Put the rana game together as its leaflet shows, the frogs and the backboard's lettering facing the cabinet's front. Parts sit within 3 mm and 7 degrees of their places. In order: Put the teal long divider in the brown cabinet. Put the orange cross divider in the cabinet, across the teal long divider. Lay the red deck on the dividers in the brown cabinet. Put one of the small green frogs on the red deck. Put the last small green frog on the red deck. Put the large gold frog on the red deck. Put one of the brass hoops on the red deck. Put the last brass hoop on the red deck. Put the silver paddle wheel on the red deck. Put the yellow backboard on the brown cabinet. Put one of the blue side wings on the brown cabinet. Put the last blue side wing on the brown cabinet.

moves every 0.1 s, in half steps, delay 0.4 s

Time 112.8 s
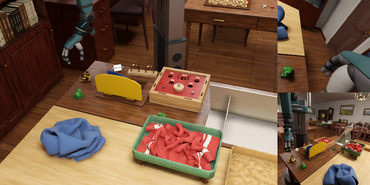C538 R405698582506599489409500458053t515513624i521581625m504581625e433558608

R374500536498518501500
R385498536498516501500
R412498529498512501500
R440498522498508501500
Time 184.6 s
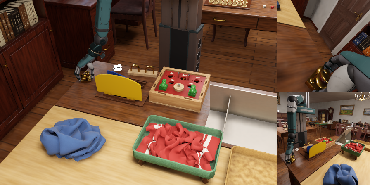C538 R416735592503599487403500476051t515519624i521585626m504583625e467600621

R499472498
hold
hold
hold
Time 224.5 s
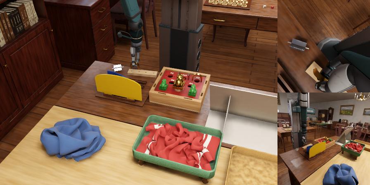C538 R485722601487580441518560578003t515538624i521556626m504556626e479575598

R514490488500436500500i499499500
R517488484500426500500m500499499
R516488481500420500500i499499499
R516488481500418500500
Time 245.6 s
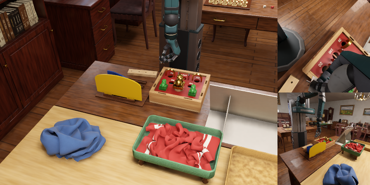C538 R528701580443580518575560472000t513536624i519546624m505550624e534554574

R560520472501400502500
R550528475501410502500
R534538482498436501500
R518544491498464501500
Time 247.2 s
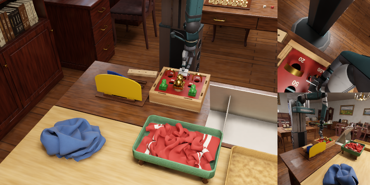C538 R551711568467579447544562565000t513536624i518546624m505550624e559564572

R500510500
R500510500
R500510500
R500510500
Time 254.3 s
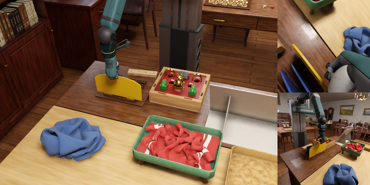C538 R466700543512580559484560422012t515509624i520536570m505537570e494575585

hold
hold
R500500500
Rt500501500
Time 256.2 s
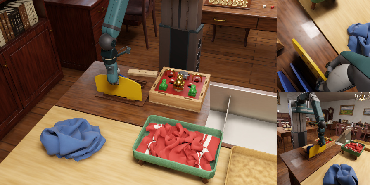C538 R466708544512580559484560422000t517544620i520537570m506536571e494583585

Rt501493501m499500499
R500500500t501493501i500499500m499500500
Rt500496500
Rt499500500
Rt500502499
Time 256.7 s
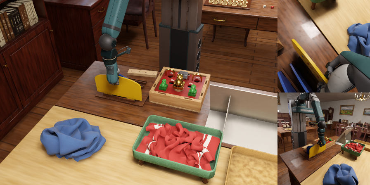C538 R466708544512580559484560422000t513538620i520538570m506536570e494583585

hold
Rt500502499
Rt500501500
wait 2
R501500502
R502502504
R500504506
R501504508
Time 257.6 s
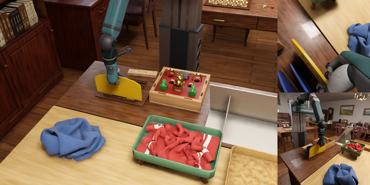C538 R466708544512580559484560422000t513536619i520537570m505536570e494583585

R500502506
hold
hold
hold
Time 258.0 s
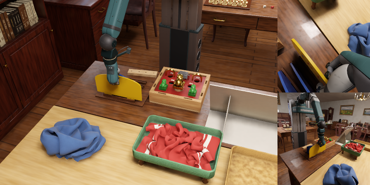C538 R466709544512580559484560422000t513536620i520537570m505536570e494583585

Rt499494501
Rt502512498
Rt503515496
Rt503515496
Rt505514495
Rt505514495m501501500
hold
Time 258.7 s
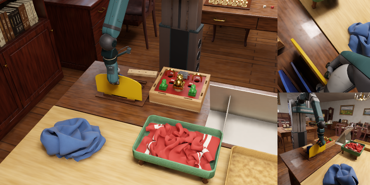C538 R466709545512580559484560422000t513535620i520537570m505536570e494582585

Rt502513495m502500500
hold
Rt501512495m500498501
hold
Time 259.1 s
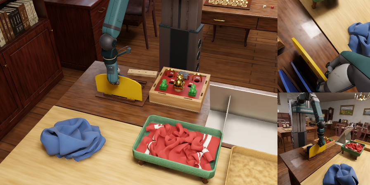C538 R466709545512580559484560422000t517544619i520538570m506537570e494582585

hold
R501500502m498500500
R501498502m498500499
R501492502m498500499
R501486502m499499499
R500478500
R500474500m502498499
R500472500
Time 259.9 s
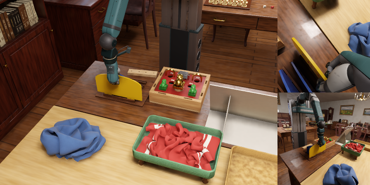C538 R466709545512580559484560422000t517544619i520538571m505537570e494582585

R498470501
R500472500
R499478498m500500501
R499488498m499501501
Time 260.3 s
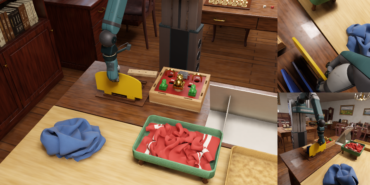C538 R466704545512580559484560422000t518544619i520538570m505536570e494578585

hold
hold
Rm500499501
R504498500
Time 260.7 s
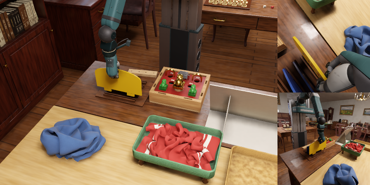C538 R466699545512580559484560422000t518545619i520538570m506536570e494573585

R519486494
R539472489
R560454482
R576442480502502499500
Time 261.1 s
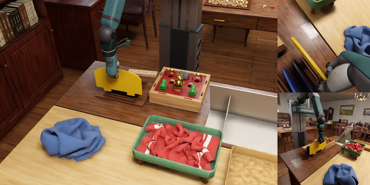C538 R466699545512580559484560422000t518545619i520538571m505537570e494572585

R586434478
R592438476
R599452473
R605470472
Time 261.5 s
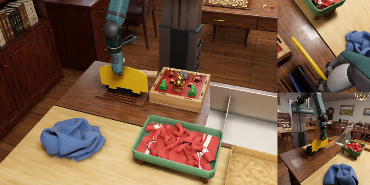C538 R475692543512580559484560422000t518545619i520538571m505537570e498566583

R612492472
R615508471
R615514471
R612512472
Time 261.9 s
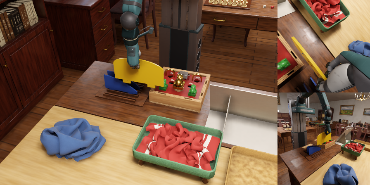C538 R495681537513580559483560422000t518545619i520538571m505537570e509553581

R604518475
R593528480502500499500
R562538488
R530538494
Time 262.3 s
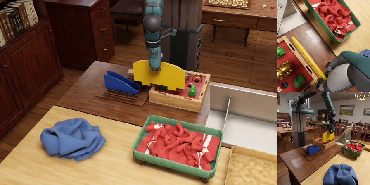C538 R518682531513579559483561422000t518545619i520538571m505537570e523552576

R506524500
R501508502
hold
hold
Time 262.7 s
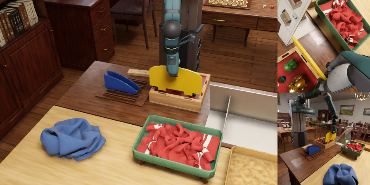C538 R535689527513579560483562423000t518545619i520538571m505537571e534558573

hold
R498504501
R497506503
R498508505
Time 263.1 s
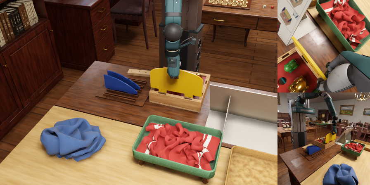C538 R535691528513579560483562423000t518545619i520538571m505537571e535561572

R500508504500498500500
R500510504
R499510503
R500510500
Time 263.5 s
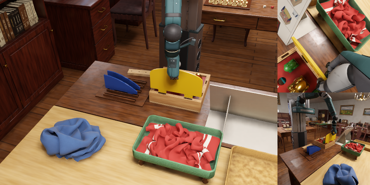C538 R535692528513579560483561423000t518545619i520538571m505537571e535561572

R500510500
R500512500
R498512501
R498512501
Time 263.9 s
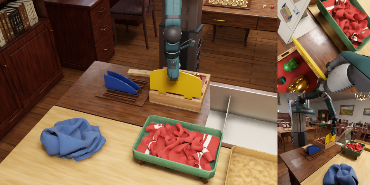C538 R535694529512579560484562423000t518545619i520538571m505537570e534562571

R500510500
R500510500
R500510500
R500508500
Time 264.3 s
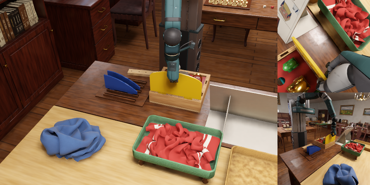C538 R535696529512579560484562423000t518545619i520538571m505537571e534565571

R499506503
R498500501
hold
hold
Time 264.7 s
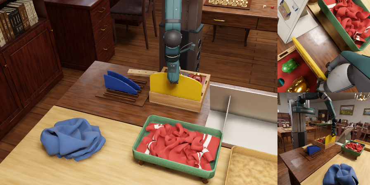C538 R535698528512579560484561423000t518545619i520538570m505536570e534567571

R499500503
hold
hold
Rt500493499i500500501m501499500
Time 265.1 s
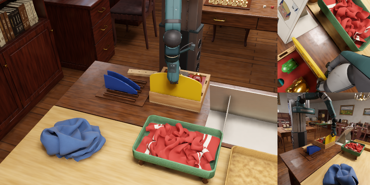C538 R535698528512579560484561423000t518545619i520538570m505537570e534567571

Rt503494500
Rt505492501
R499502503t504492501i500500499
Rt500490502i500500499
R500500500t497490502m500501500
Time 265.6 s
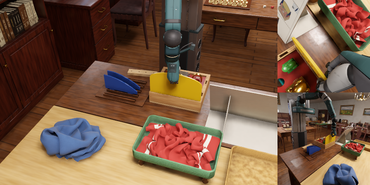C538 R535698528512579560484562423000t519544619i520538570m505536570e534566571

Rt497494501
Rt499497501
hold
hold
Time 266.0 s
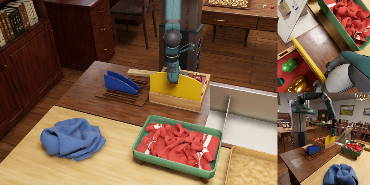C538 R535698529512579560484562423000t523534620i520538571m506536570e534567571

hold
R499498498
R499494498
R501488497
R499482498
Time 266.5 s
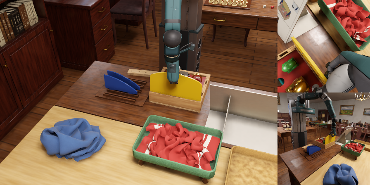C538 R535698528512579560484562423000t520527621i520538570m506537570e534567571

R499464498
R499446498
R500440500
R500446500
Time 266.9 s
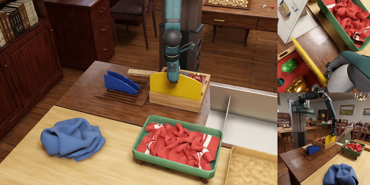C538 R535697528512579560484562423000t521527621i520538570m506537570e534566571

R500468500
R500488500
hold
hold
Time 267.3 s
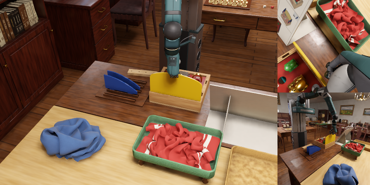C538 R535688528512579560484561423000t520527621i520538570m506537570e535558573

Rt495492501i500498500
Rt496500500
hold
hold
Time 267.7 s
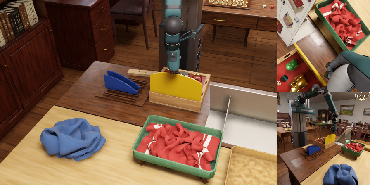C538 R535683528512579560484561423000t520527621i520538570m506537570e535554574

hold
hold
hold
Rt500499501
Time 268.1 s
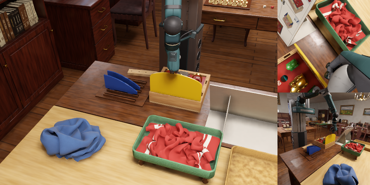C538 R535683528512579560484562423000t517526622i520536570m506537570e535554573

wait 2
R483486507t500499501
R461472516
R427470532
R402478546t500499500
R387486550500500500500
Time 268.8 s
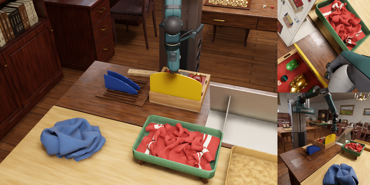C538 R535683528512579560484562423000t516526622i520536570m506537570e535554573

R385494547
R387512546500500500500
R388530548
R392550544
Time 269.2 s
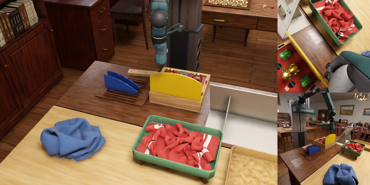C538 R519678535512579560484561423000t516525623i520536570m506537570e527548577

R399562539498500501500t500499501
R402568535
R405570536
R413576535t499500500
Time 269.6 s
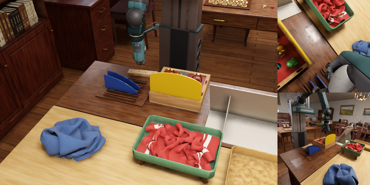C538 R495681545513579560484561422000t516525623i520536570m506537570e512548582

R425580533t499499500
R447570524
R468552513
R487528505
